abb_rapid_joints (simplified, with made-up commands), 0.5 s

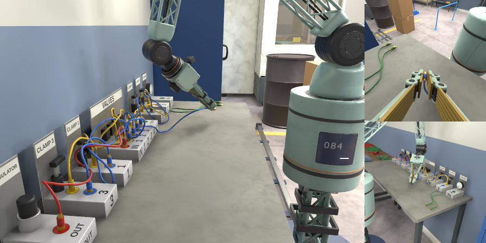R joints 82 45 122 -30 58 -3, -51 -460 930, -51 53 -68, 77 64 -8, 12. Torso joints 155. Camera 1160 -371 1249, -94 -16 -31, -17 99 -1
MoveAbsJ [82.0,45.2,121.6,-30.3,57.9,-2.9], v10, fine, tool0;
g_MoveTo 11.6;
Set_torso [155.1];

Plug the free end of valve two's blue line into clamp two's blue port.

MoveAbsJ [87.9,32.5,128.3,-31.8,43.0,0.8], v150, fine, tool0;
g_MoveTo 0.1;
